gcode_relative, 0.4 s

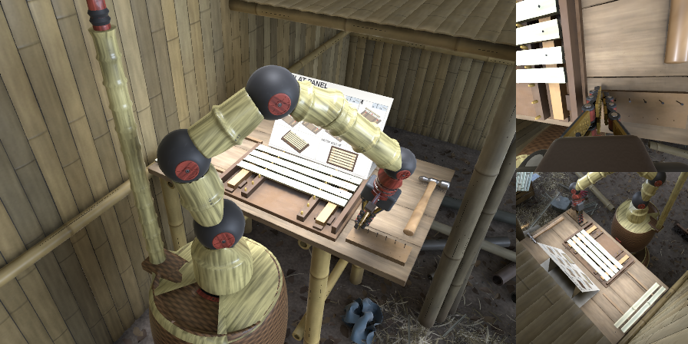R 404 -252 825, 10 25 -96, 0 -97 -26, 2. Base. Camera -522 -485 1713, 66 44 -61, 54 -84 -2

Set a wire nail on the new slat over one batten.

G91 G1 X0.2 Y0.4 Z15.2 A0.0 B0.0 C0.0 S0.4
